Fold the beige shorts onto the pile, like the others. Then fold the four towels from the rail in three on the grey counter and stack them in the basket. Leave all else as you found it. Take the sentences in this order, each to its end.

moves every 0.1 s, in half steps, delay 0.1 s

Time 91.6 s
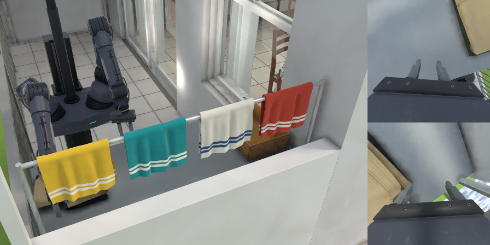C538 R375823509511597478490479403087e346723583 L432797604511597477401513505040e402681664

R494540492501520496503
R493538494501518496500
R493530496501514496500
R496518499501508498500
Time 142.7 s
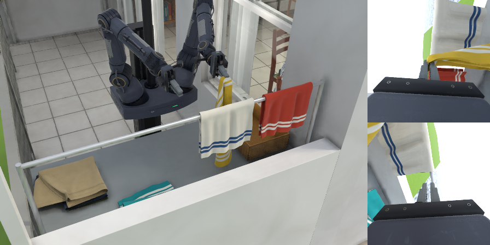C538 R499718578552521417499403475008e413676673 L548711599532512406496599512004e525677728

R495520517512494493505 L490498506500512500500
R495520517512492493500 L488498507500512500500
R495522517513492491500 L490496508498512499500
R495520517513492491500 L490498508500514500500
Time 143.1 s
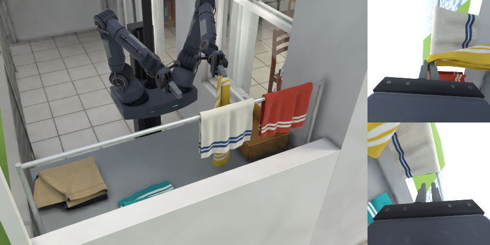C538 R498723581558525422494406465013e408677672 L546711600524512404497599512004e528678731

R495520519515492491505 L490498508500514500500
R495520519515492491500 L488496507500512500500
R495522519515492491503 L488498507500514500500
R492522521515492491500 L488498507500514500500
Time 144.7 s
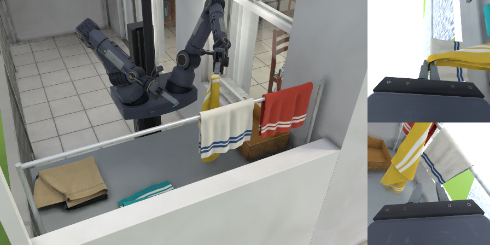C538 R495744598583535456486436424040e387685660 L537711606482512402502599512004e541682738

R492522521515490490500 L487500511501516498500
R492522521515492490500e447550451 L489498510500516500500
R496522524515490490506e443562448 L489500510500516500500
R494520521517490490500e443568448 L487498509500514500500
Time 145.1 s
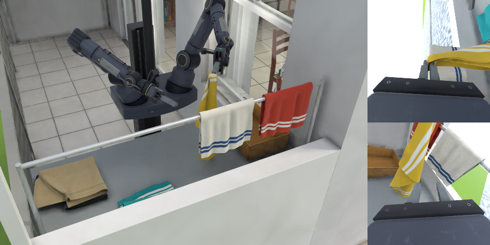C538 R493748602587533464487445417046e380692653 L535711607472512405503599512004e541682738

R494520521515492491503e449570451 L487498511500514500500
R494522523515492491500e452574454 L489498512498514499500
R494522523517490490500 L491498512500514500500
R494520521515490490500 L491498510500514500500
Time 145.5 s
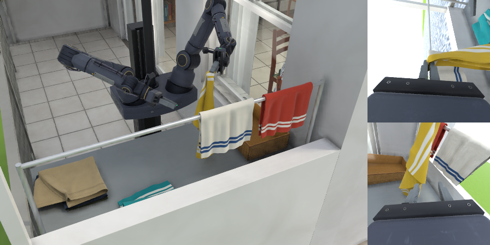C538 R492753606592531474489456411049e368707643 L532711609462512408505599511004e542683738

R494520521515492491505e467576469 L489498510500514500500
R494518521515492491500e470578473 L489498510500514500500
R494518521515492491503e473582476 L489498512500514500500
R494520521515492491500 L491500512500514500500
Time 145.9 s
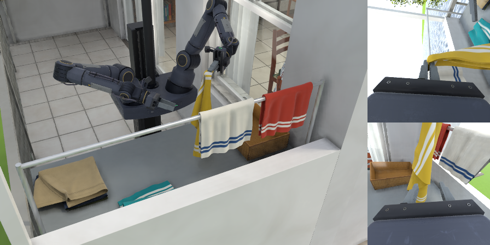C538 R491758610595527483492468406057e361724636 L530711611453512413506599511004e543683737

R495520519513492491503 L491498510500514500500
R495518519513492491500 L491498510498514499500
R495516519514492493500 L491498510498512499500
R495516519514492493500 L493498511500512500500
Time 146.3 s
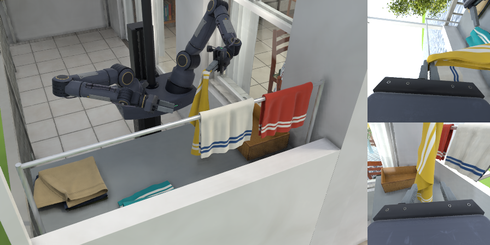C538 R490762615597521493497479402060e355746632 L528711613443512418507599509004e545684735

R495516517512492493504 L491498510500512500500
R495516517512494493500 L491500510500512500500
R495514517512494493500 L491498510501510498500
R495514517510494492500e501570504 L494498509500510500500
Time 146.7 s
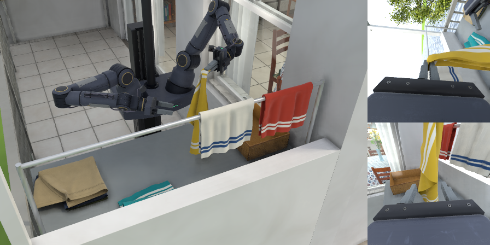C538 R489766618599516499501489401064e354760632 L526711614437512423508599509004e546685734

R494514515510494494504 L494498509500510500500
R496514515510494494500 L494500509500510500500
R496512515510494494500 L494498509498510499500
R496512515510494494500 L494498509498508499500
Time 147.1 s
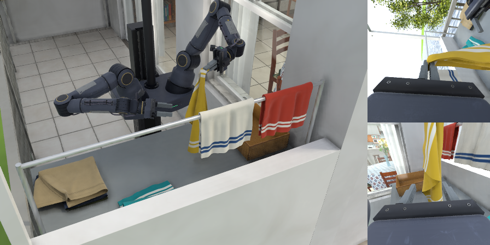C538 R488769621599511505505497400068e354773634 L525711615431512428509599508004e548686732

R497508512507496496500 L494498509500508500500
R498504508505498497500
R499502504502498499505
hold
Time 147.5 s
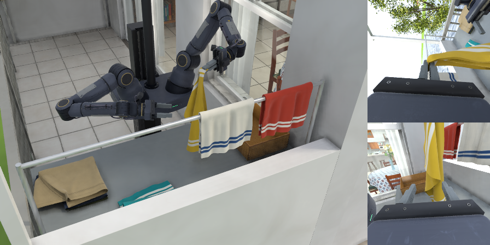C538 R487771622599509508507501400068e354779636 L524711616429512431509599508004e549686732

R499498502
hold
R499498502500500500497
hold
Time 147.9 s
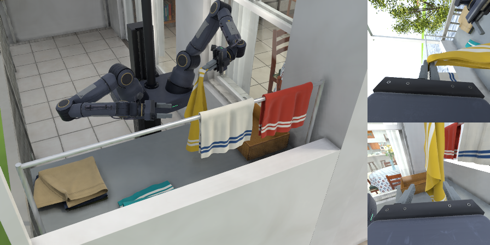C538 R487771622599509508508501400073e354779636 L524711616429512431509599508004e549686732

hold
hold
hold
hold
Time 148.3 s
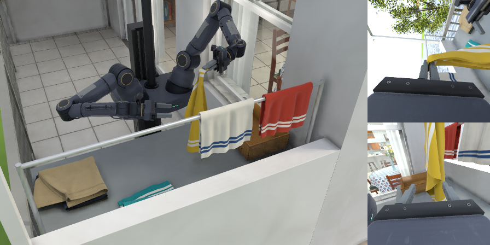C538 R487771622599508508508501400070e354779636 L524711616429512431509599508004e549686732

L499498504
hold
hold
hold
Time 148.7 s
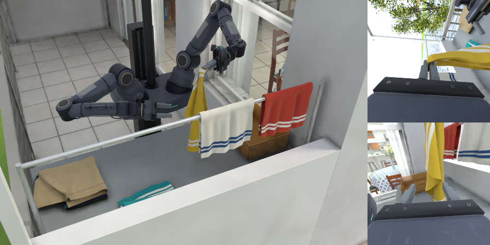C538 R487771622599508508508501400070e354779636 L524711616429512431509599508004e548686732

hold
hold
hold
hold
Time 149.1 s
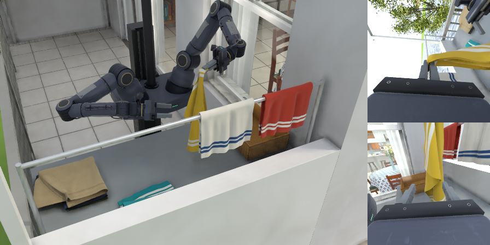C538 R487771622599508508508501400070e354779636 L524711616429512431509599508004e548686732

hold
hold
hold
hold
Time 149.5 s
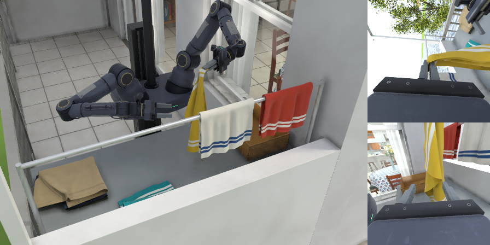C538 R487771622599508508508501400070e354779636 L524711616429512431509599508004e548686732

hold
hold
R501498502498502499500 L499498502502496501500
R501498502500506500500 L500498500502492501500
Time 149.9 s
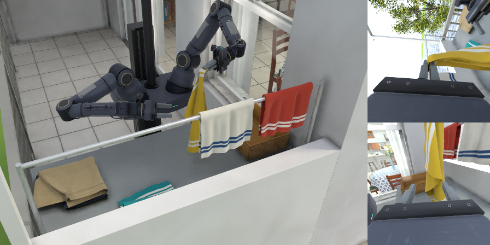C538 R487771622599508508508501400070e354779636 L524711616429512431509599508004e548686732

R501498504500506500500 L499498498504490499500
R501498504500506500500 L497500497504490499500
R501498502500508500500 L499500496504490499500
R503498503500508500503 L499498496504490501500
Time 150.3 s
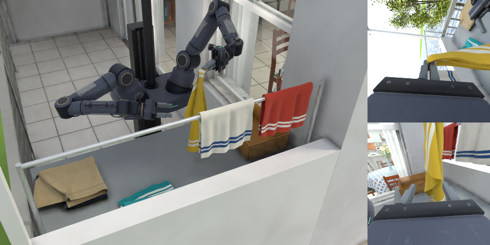C538 R488770622600509502502501400070e353773635 L524711615435514425508599512004e546685734

R503498503500506500500 L499498498504490501500
R503498503499506502500 L497498497506488502500
R503498503499508502496 L499498496506488500500
R503498503500508500494 L499498496506488500500
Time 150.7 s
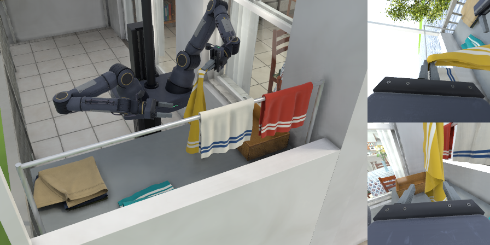C538 R488770622600509498497501400073e352767634 L523711614440516421506599516004e544684735

R503498503500508500500 L499500496506486502500
R503498503500508500504 L497500495506486502500
R503496505500510500500 L497498495506486500500
R503498503500510500500 L499498496506486500500
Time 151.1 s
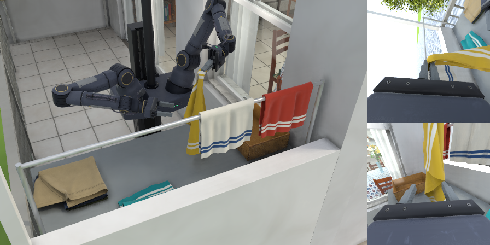C538 R489770623599509490490501401067e354753633 L523711612449520416503598521004e541683737

R503498503500508500500e519436492 L499500498506486500500
R503498503500508500500e520438493 L499500496506486502500
R503498505500510500500e522442493 L499498496506486502500
R503498503500510500503 L497498495506486502500
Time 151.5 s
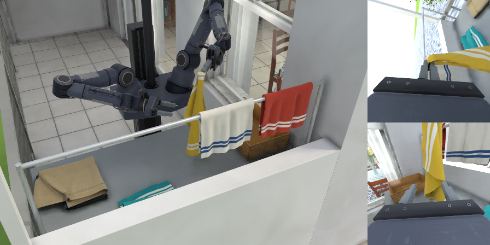C538 R490770623598509483483501401067e358739631 L523711610458523412500597525004e539682739

R503496503499510502500 L497500495508486500500
R503496503499510502497 L499500496508484500500
R503498503500510500500 L499500496508484502500
R501498502500510500500 L499500498506484502500
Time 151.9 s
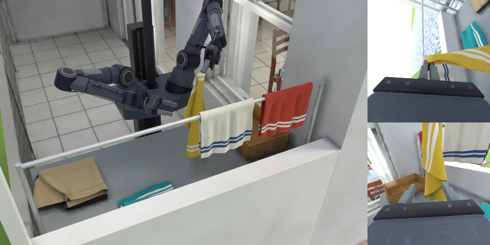C538 R491770623597510477477501403070e362731630 L523711609467527410497595530004e538681739

R503498503500510500500 L499500496508484500500
R503498503500510500500 L499498496508484500500
R503498503500510500500 L499500496508484502500
R501498502500510500500 L499500498506484502500
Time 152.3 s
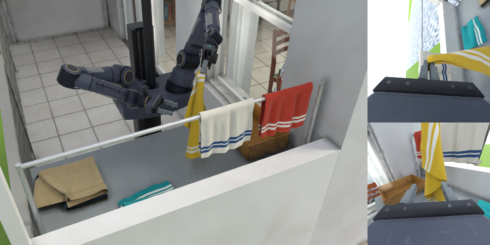C538 R491769623594510469468501405064e369725628 L522711607479532408492593535004e536681739

R501498502500508500503 L500498500e486494498
Le486494498
L499498502499498502500
L501498502e490496499
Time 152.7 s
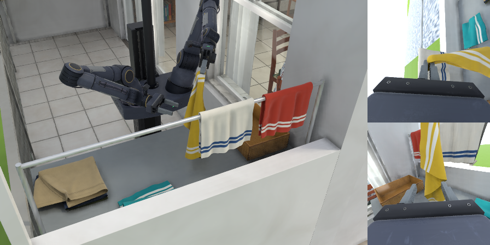C538 R491769623593510465465501406064e372723627 L522711606483533407491593535004e534680739

R499498502500500500503 Le488496499
R499498504500500500496
Le488496497
hold
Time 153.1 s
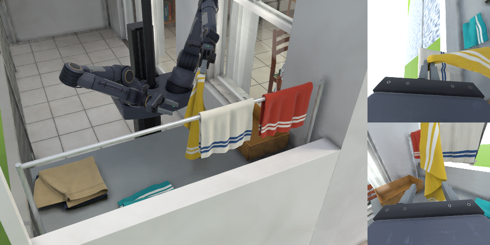C538 R491769623593510465465501406064e372723627 L523711606483533407490593535004e531679739

Le486496496
hold
Le485496496
hold
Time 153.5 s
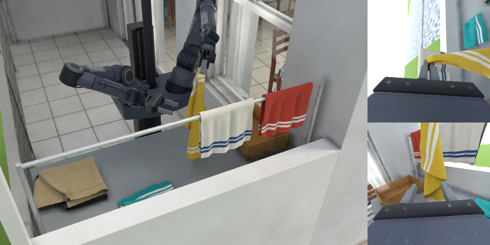C538 R491769623593510465465501406063e372723627 L522711606483533407490593535004e529678738

Le483494495
Le479494494
Le476494496
Le477496494
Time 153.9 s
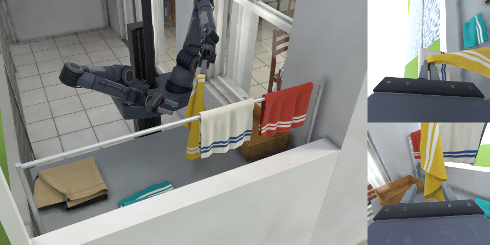C538 R491769623593510465465501406063e372723627 L522711606483533407490593535004e525677738

Le475496493
R501498502500500500503 L500500500502498501500e471494492
R501498502500504500500 L499500498506492502500e465494491
R501498502500510500500 L499500496508486502500
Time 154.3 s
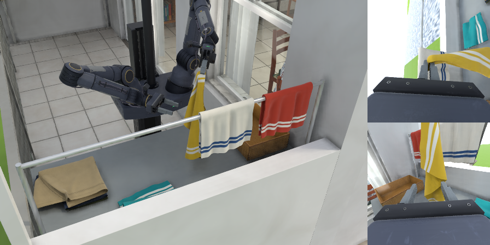C538 R491769623593510464464501407065e372723627 L522711606485535407489592537004e519676737

R503498503499512502496 L499500496506484502500
R503498503499512502500 L499500496506482502500
R503498503500510500500 L499500496508482502500
R503498503500510500500 L499498498508484500500
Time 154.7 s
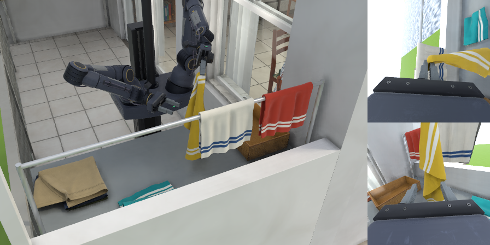C538 R492769623589511457456501410061e379720624 L522711604496539408483590540004e507675734

R503496503500512500500 L499498496508482500500
R503496505500512500500 L499498496506482502500
R503498505500512500500 L499498498506484502500
R503498503500512500503 L499498498508484502500
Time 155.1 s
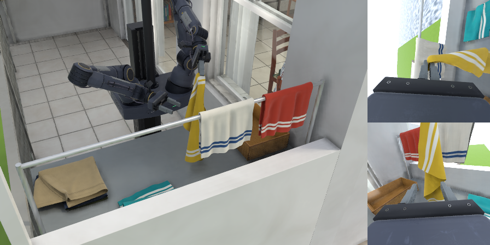C538 R493769624585511449449501414061e386720621 L521711603508544411478588542004e492676729

R503498503499510502500e536494489 L499498498508482502500
R503498503499510502497 L499500498508482502500
R503496505500512500500 L499498498506484500500
R503498505500512500493 L501500498506484500500
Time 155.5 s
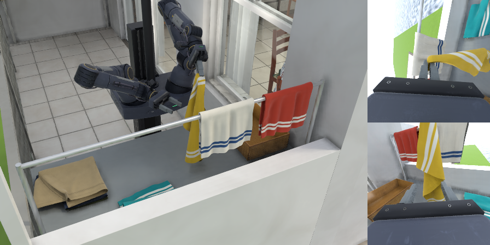C538 R493768624581511442442501419058e394720618 L521711602519549415472586543004e477681723

R503498503500510500500 L501498498508484502500
R503498503500510500500 L499498498508484502500
R503498503500512500500 L499498498506482502500
R503498505500512500500 L499498498506482502500
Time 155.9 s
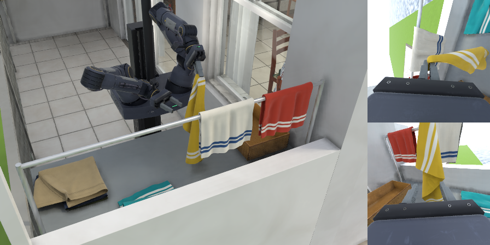C538 R494768624577512437436501423057e399721616 L521711601527553420467583544004e470685718

R503496505500510500503 L498498499508484502500
R503496505502510501500 L500500500508484502500
R503498503499510502500 L500500500506484502500
R503498503499510502494 L499498498506486502500
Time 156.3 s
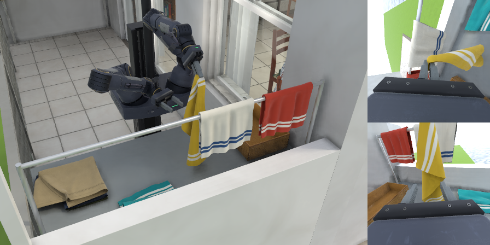C538 R494768624571512431430501428060e407722614 L520711600536557427460581544004e462691711

R503498505500510500500 L499498498506486502500
R503496505500510500500 L500498500506484502500
R503498505500510500504 L498498499506484502500
R503498505500510500490 L498498499506486502500
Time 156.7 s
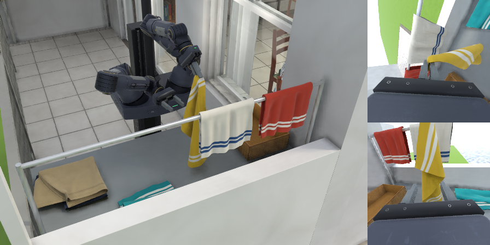C538 R494768625565513425425500434054e417724612 L520711599544561435454578542004e458697703

R503498505500510500500 L498498499506486500500
R503498505500510500503 L499498502506486502500
R501498504500510500500 L498498501506486502500
R503498505499510502500e530498504 L500498500506486502500
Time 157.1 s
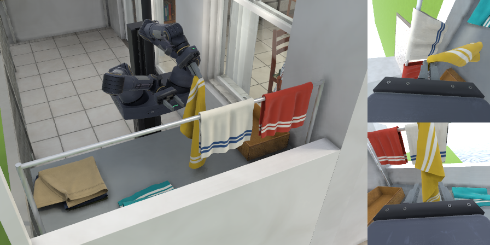C538 R495768625559513421420501440050e424726612 L519711598551564443450576541004e457701698

R503498503499510502500e529488508 L498498499506486502500
R501496502500508500505e524486510 L498498501506486502500
R501498504500508500505e525488509 L498498501506488502500
R501498504500508500505e526488511 L498500499504488501500
